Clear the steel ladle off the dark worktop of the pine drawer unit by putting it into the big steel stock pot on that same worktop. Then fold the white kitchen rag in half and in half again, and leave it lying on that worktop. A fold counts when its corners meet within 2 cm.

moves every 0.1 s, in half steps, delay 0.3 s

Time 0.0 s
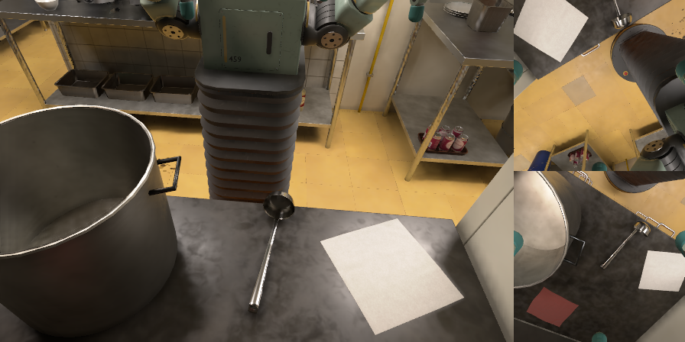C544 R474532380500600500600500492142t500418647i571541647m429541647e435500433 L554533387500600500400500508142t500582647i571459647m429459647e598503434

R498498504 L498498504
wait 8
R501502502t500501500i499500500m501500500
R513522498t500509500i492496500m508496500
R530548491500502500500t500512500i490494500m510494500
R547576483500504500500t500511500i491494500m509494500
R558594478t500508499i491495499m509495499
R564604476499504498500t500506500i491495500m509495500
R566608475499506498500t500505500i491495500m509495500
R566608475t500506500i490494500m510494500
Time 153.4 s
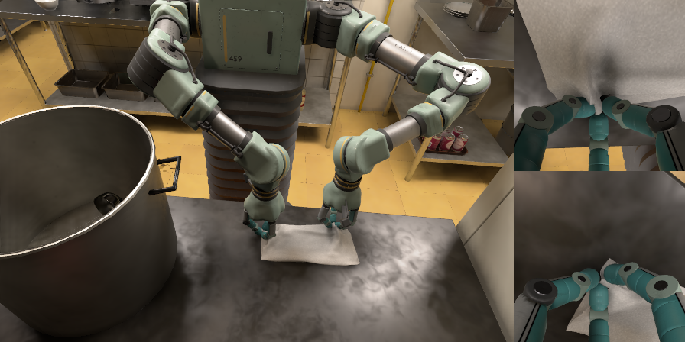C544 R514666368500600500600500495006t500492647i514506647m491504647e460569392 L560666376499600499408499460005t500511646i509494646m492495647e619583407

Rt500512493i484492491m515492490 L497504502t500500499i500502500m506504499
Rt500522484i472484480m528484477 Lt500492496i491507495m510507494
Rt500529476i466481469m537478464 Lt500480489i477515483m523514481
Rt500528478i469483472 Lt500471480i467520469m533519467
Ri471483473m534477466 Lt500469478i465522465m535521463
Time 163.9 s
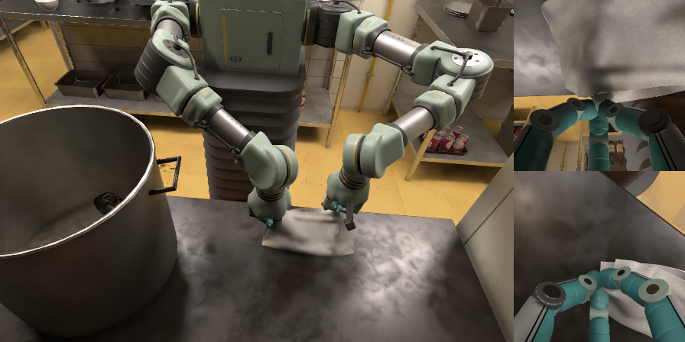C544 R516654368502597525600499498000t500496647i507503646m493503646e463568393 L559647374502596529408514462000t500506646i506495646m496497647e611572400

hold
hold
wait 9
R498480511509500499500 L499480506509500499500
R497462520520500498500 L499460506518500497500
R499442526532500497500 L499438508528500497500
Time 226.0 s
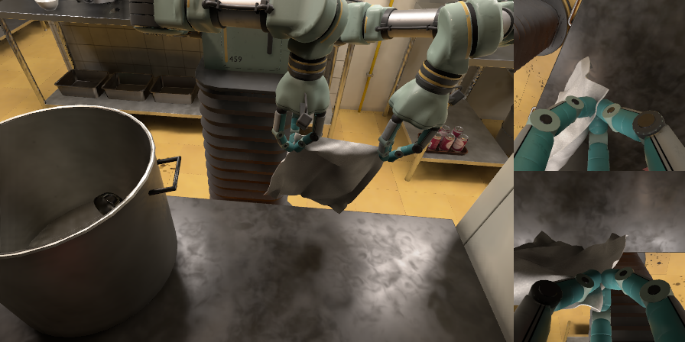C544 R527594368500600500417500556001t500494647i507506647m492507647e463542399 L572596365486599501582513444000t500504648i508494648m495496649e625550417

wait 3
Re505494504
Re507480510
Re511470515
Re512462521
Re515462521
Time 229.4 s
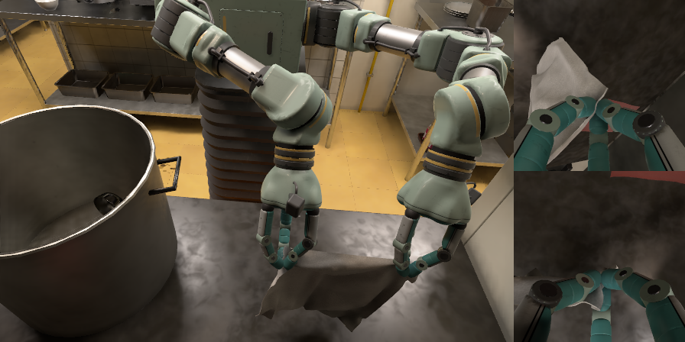C544 R520611314496583444417528548001t500494647i508506647m493507647e473552397 L567608310483587453582486444000t500504648i508494648m495496649e610563401

R499576560502500499500 L502574568
R501572566504500499500 L503572569503500500500
R503568569507500500500 L504570574
R504564571509500499500 L507568574503500500500
R504562574509500499500 L505566575
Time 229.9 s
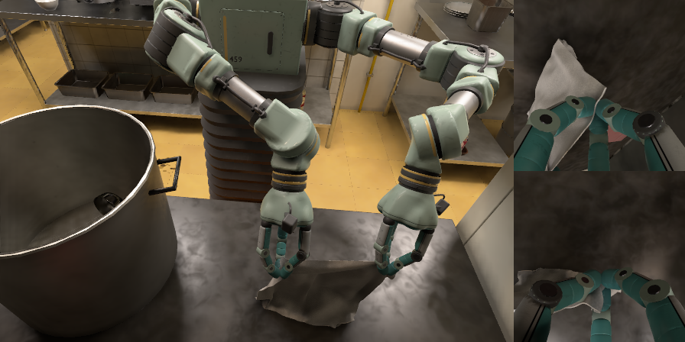C544 R520629321496582443417528547001t500494647i508506647m493507647e469557395 L568626322482586452582485444000t500504648i508494648m495496649e620573408

R502560575509500499500 L504566574502500499500
R502560575507500500500e496536495 L502566575504500499500e522524531
R502558575507500500500e494546495 L503564576e519522530
R504556578509500499500 L504562578
R504550581512500499500 L505556583503500500500
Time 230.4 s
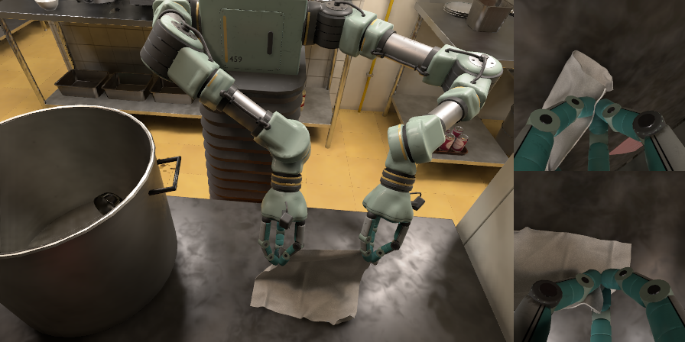C544 R522645337496585448417526549001t500494647i508506647m493507647e467561394 L569642338482587453582486444000t500504648i508494648m495496649e628581416

R506544584514500499500 L506552587504500499500
R506538587514500499500 L507544589507500500500
R505532585514500499500 L507538589509500499500
R503524579514500499500 L505530583509500499500
R503518569513500498500 L503524572
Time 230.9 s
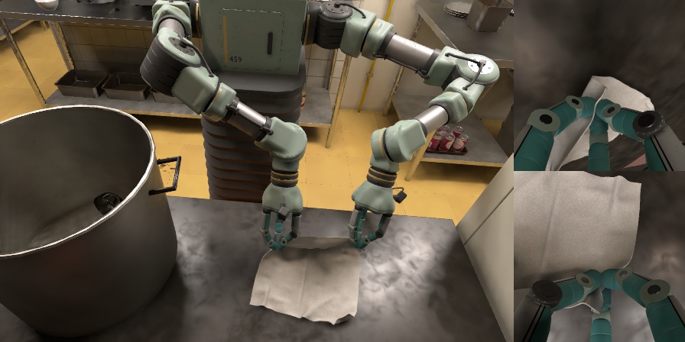C544 R523658354497589455417523551001t500494647i508506647m493507647e466568393 L570656356482588455582488444000t500504648i508494648m495496649e634586425

R503512555512500499500 L502518558504500499500e511498519
R501508539 L502512543e507498513
R499504523504500499500 L500504524503500500500
hold
R498498504
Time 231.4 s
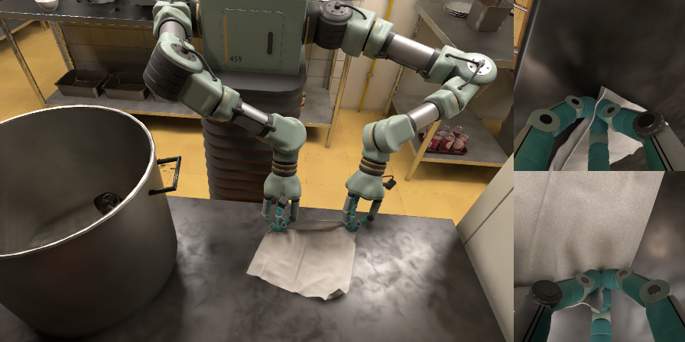C544 R524664371497593464417518553001t500494647i508506647m493507647e466571393 L572664373483590460582490443000t500504648i508494648m495496649e638588432

hold
hold
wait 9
R499498506503500500500t500531477i465479466m534478467 L498498504502500499500t500469476i462523463m539523460
R499500508506500501500t500520485i475485478m524483478 L499500506506500498500t500481485i472517476m528517474
R498502511509500499500t500496496i498498494m501497494 L497500507509500499500t500505496i496503493m501502493
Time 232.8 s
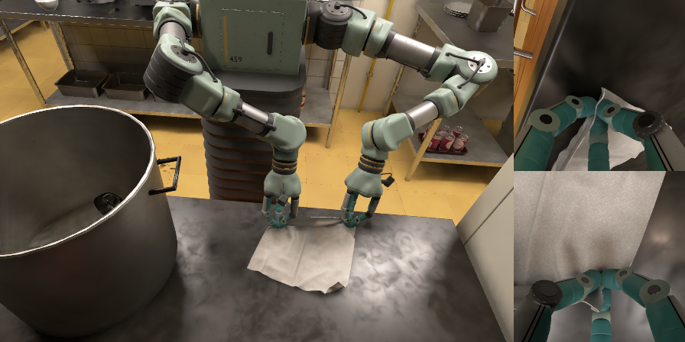C544 R524665374498594466417517553001t500494647i508506647m493507647e466571393 L572665376483591461582491443000t500504648i508494648m495496649e638587433

R498502514509500499500t500480499i516508499m484507499 L499498508510500500500t500525501i515492498m481490498
R497500517509500499500t500476501i519511501m481510501 L500498510510500500500t500521500i518489500m478487499
R498500521507500500500t500480502i519511503m481510503 L499498513509500499500t500521500i519489501m479487500
R499500526507500500500t500492500i509505501m492504501 L500498517510500497500t500507499i510494501m491494500
R499500526507500500500t500499500i502501500m495503501 L498500521510502497500i508496501
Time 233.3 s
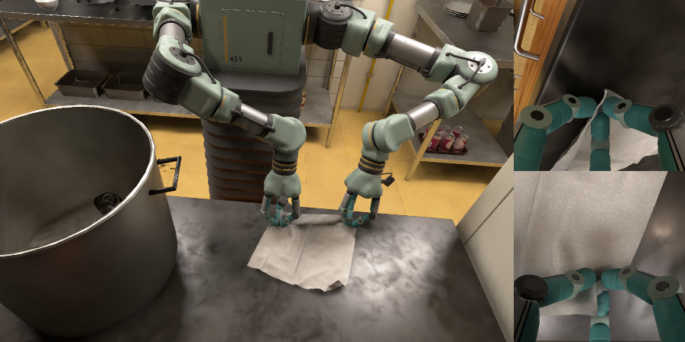C544 R524665375498596471417515554017t500482646i514508645m486508644e465572393 L572665377483593466582494443016t500519647i514492645m487493646e638587432

R499500526507500500500m495503502 L499500523512502499500i507497503m501500501
R499500526507500500500t500501500 L499500523510500500500i507497503
R497500527507500500500m494503502 L501500522510500500500i508496503
R497500527509500499500 L500500520509500499500t500499500
R496496525509500499500m494504502 L500496517510500497500
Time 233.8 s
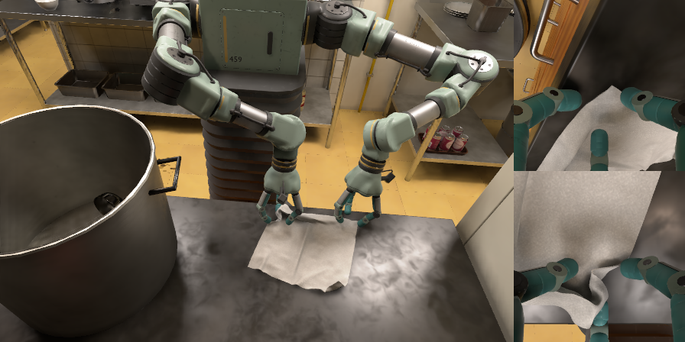C544 R524665380498597476417512555042t500469647i526515647m477513645e465572393 L572665380484595474581498442043t500531646i523486645m474485646e638586432

R498490521509500499500m494504502 L499492516512500499500i508496502
R498472514513500498500 L498476511516500498500i507497502
R498450504519500499500m498501501 L500456503520500498500i500500501
R496432484519500499500m502499500 L500434483522500496500i496502499
R494426465518500497500m504498499 L503424463520500498500i495503499
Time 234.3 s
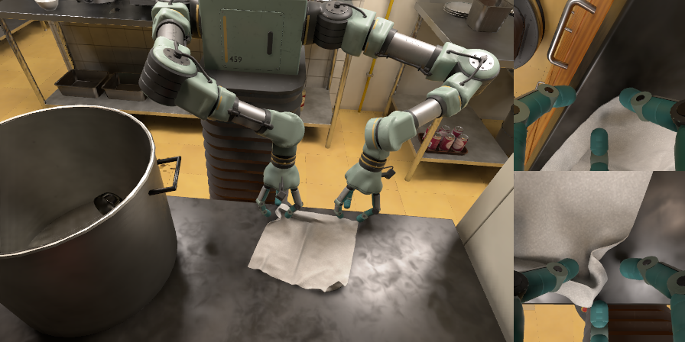C544 R524665385499599483417509555046t500470647i526515647m471517647e463573393 L573665384484597481582502442047t500530646i530483647m474485647e638586431

R494432455515500497500 L503428453519500499500
R494440455512500499500 L503438453516500498500
R494454465509500499500 L502452462512500499500
R497466475507500500500 L501464474507500500500
R496480488 L501478487
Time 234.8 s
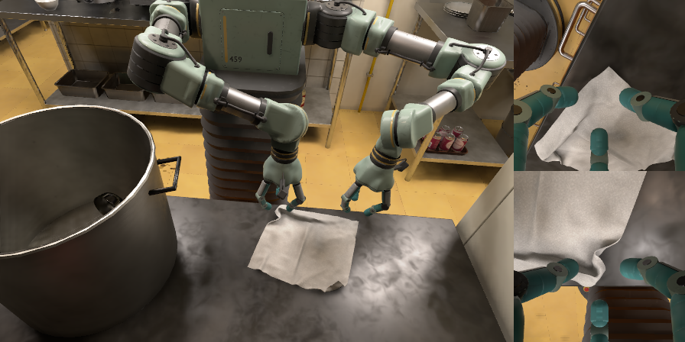C544 R524651380500600496417502556045t500470647i526515647m474515647e459566393 L574651378486599497582510443044t500530646i527485647m474485647e635580426

hold
hold
hold
hold
Re512484503
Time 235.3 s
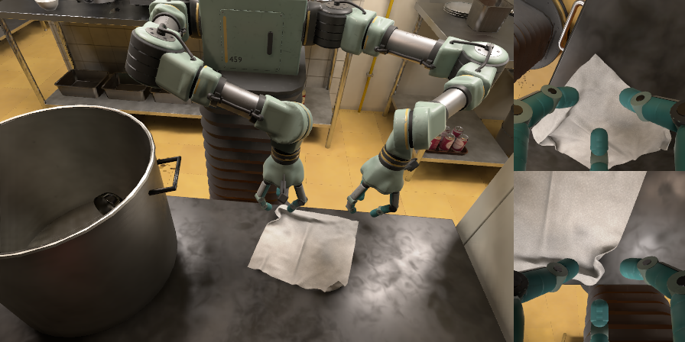C544 R523646375500600501417500556044t500470647i526515647m474515647e459563393 L574645373486599501582512444044t500530646i526485647m474485647e632577422

Re525466507
Re530454511
Re531456512
Re531462512
hold
hold
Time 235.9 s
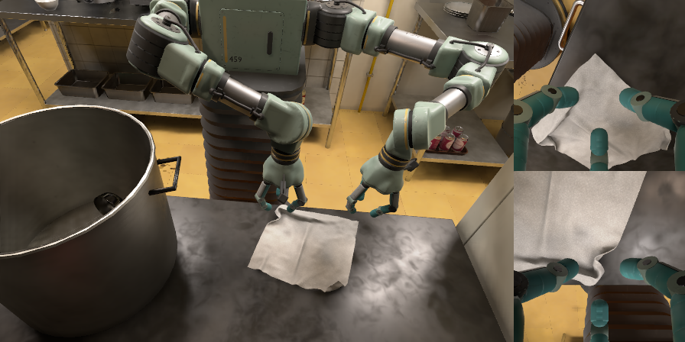C544 R523646375500600500417500556044t500470647i526515647m474515647e461558394 L574645373486599501582512444044t500530646i526485647m474485647e632577422

hold
R496506495500504500500 L479504485500500497500
R493518487498508501500 L461512469501500494500
R492530479500514500500 L441522452500500493500e437504427
R491538474500516500500 L430526444499500491500
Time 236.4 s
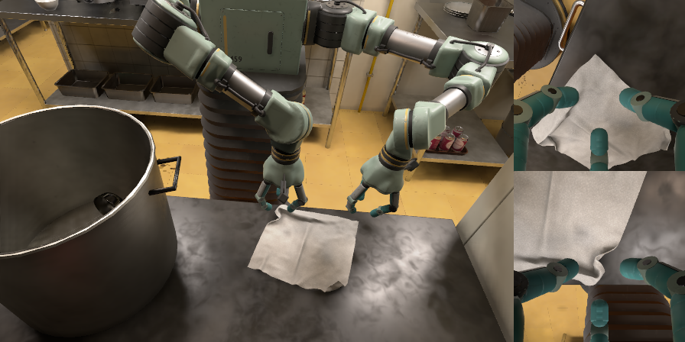C544 R523646375500600500417500556044t500470647i526515647m474515647e465552396 L574645373486599501582512444044t500530646i526485647m474485647e632577422

R490542473499518498500 L427526439497500490500
R492544476499518498500e506554491 L425526441497500490500
R493542480498514501500e504558492 L425526441499500491500
R495540486500510500500e501554494 L426526442499500491500
R495536494e506546495 L432530443499500491500
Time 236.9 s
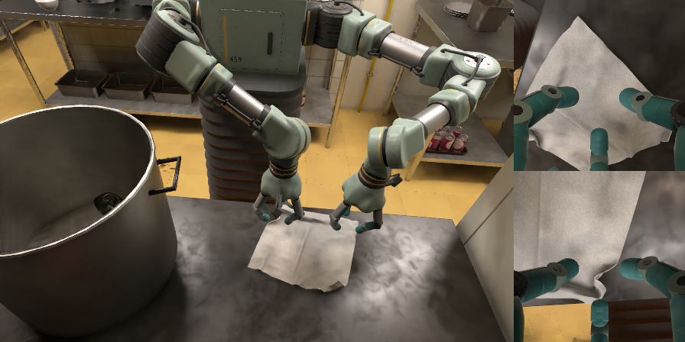C544 R522653370500600500423500564044t500470647i526515647m474515647e466559395 L563651363492600501582508444044t500530646i526485647m474485647e620578407

R498532497 L441538452499500491500
R497526500 L457546467498500494500
R498522501 L476548483
R500516503 L491540494497500500500
R499512506498502501500 L498530501
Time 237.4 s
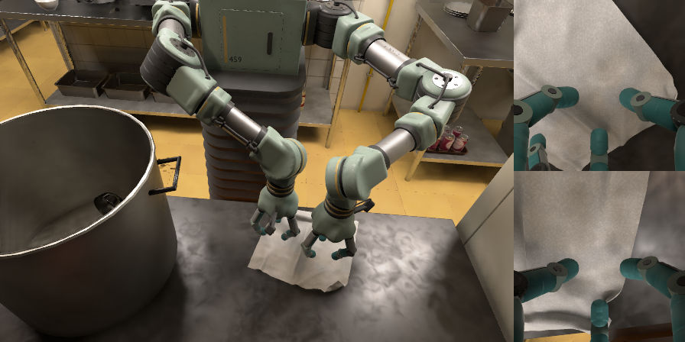C544 R521662366500600501428500570044t500470647i526515647m474515647e466568393 L548658349499600502583502444044t500530646i526485647m474485647e600581394

L498514501
hold
hold
Li499500500
L498502504
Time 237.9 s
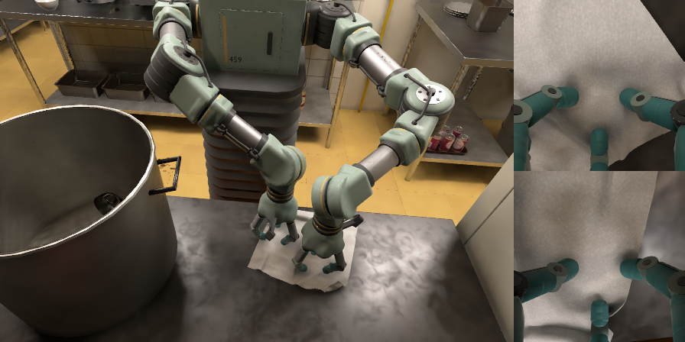C544 R522666366500600500429500570044t500470647i526515647m474515647e467571393 L545666346500600501583501444043t500530646i526485647m474485647e595587392

R498498501
R500498503 L500502503i499499500
R499498513500496500500 L501502502500496500500
R500496524500494500500 L504502499500494500500
R503496535500492500500 L506502498499490498500
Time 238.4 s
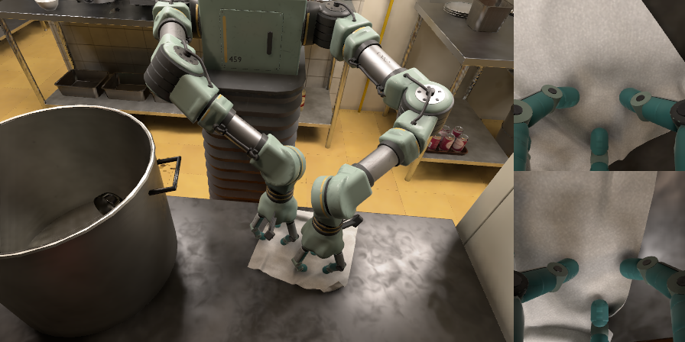C544 R521666366500600500429500570044t500470647i526515646m474515647e467571393 L545666346500600500583500444043t500530646i526486646m475485646e595587392

R505496538499492498500 L508502497499490498500t500501501m498500501
R505498541499492498500 L509502496499488498500
R504498539500492500500 L509502496500488500500
R504498539500492500500 L509502496500488500500
R504498539502490499500 L509502496502488499500m498501500
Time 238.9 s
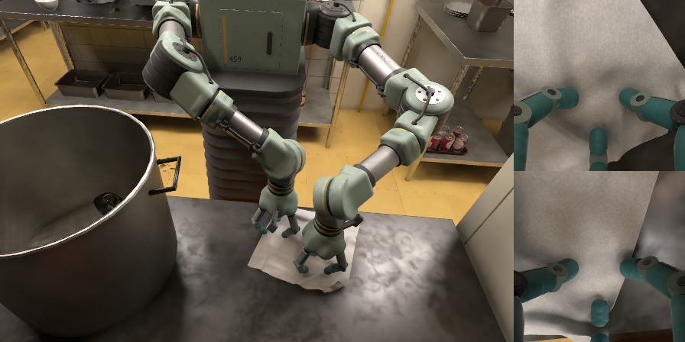C544 R522666372500600500425500567044t500470647i526515646m474515647e466570393 L546666345500600500586500448043t500529646i525484646m475484646e595587392

R503498542502490499500 L512502496502488499500t500502500
R503498542500492500500e499508498 L510502497502488499500
R505498541500492500500e493516497 L510502497500488500500t500503501i501501501m498502501
R505498541500492500500 L509502496499488498500
R504498539500492500500 L509502496499490498500
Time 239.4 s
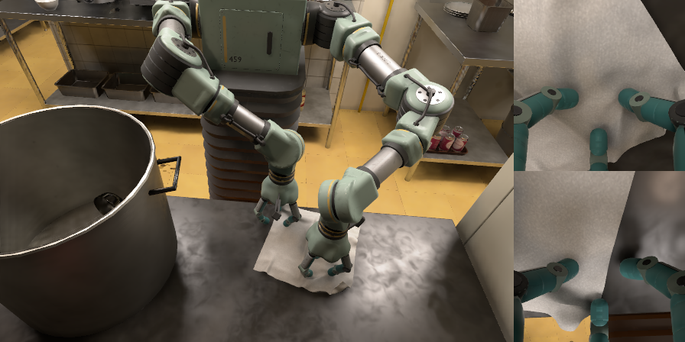C544 R523666380500600500421500561043t500470647i526515646m475515646e466568393 L548666344500600500590501456043t500529646i525484646m474485646e595587392

R504496539500492500500 L509502496500490500500
R504496536500492500500 L510504497500490500500i500501500
R503498532500492500500t500501500 L510504497500490500500
R502498523 Lm498500500
Rt500503499 Lm498500500
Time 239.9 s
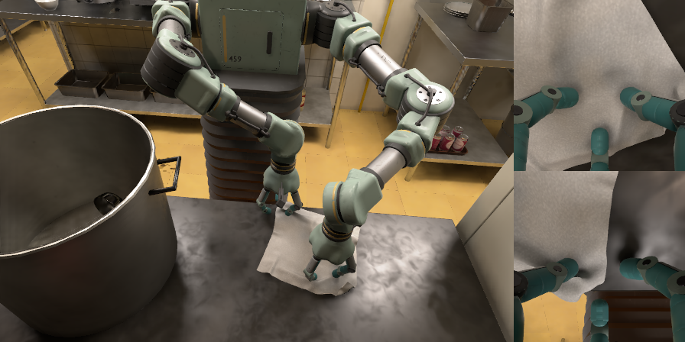C544 R525666389500600500417500556044t500469647i526515646m475515646e466568393 L549666342499600500593501464044t500530647i526485647m474486647e595587392

R497498507t500504499 L503504500499498498500t500502500i499503499
Rt500505499
Li498504499
Rt500506498 L504502502
Li497504500
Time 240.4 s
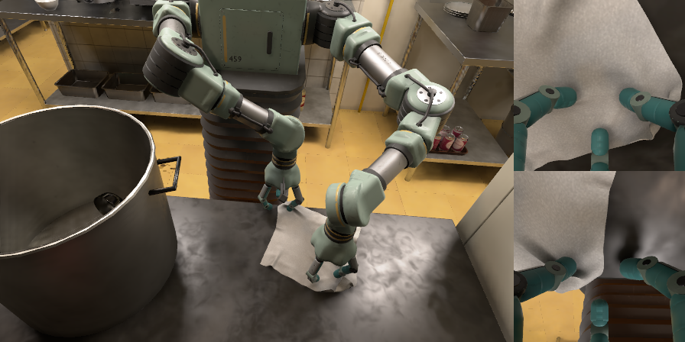C544 R525666392500600499416500554045t500467647i526515646m475515646e467568394 L550666342499600500594501467045t500530647i527484647m474486647e596588392

R498488501t500506498 L504490502
R500472497 L504472502m499499501
R500452483 L506448508499504498500i496504499m500499500
R499436468500502500500 L511430519500508500500t500499500i496503499
R494438443500506500500t500499501 L520434538500518500500i499499500
R486458426500512500500t500497501 L532450551500530500500i501498500m501500500
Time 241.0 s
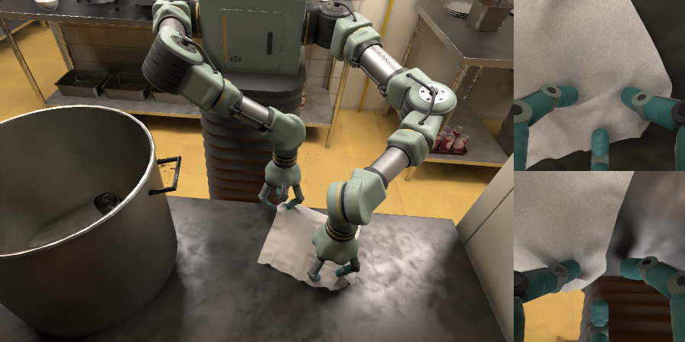C544 R526663392500600500416500554042t500472646i526515646m475515646e467566394 L551664342500600500594500467045t500531647i527486647m473485647e596587393

R480478411500516500500t500497501 L539468561500538500500i502498500
R478490405500518500500 L544478564502540499500
R478494408500516500500 L543482563502540499500i501499500
R480494414500514500500t500499500 L540482562502538499500
R482494427499512498500 L535482556500534500500
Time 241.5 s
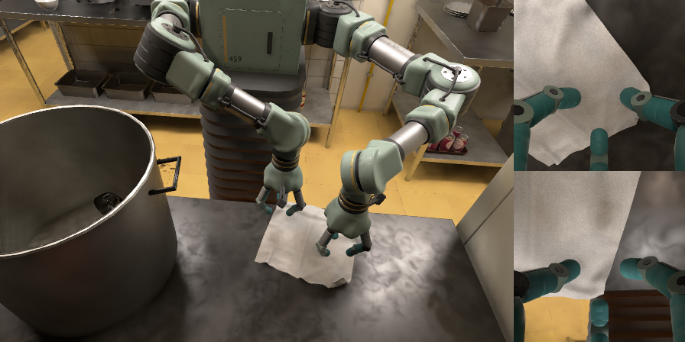C544 R524654376500600500420500560043t500471646i526515646m475515646e464561394 L557653351500600500586500450043t500530647i525486646m474485647e606579397

R484494440499512498500 L531484549500528500500
R486494453497510500500 L524488540500522500500
R489496464 L517490530502518499500
R491498477498504501500 L510492520
R495498489
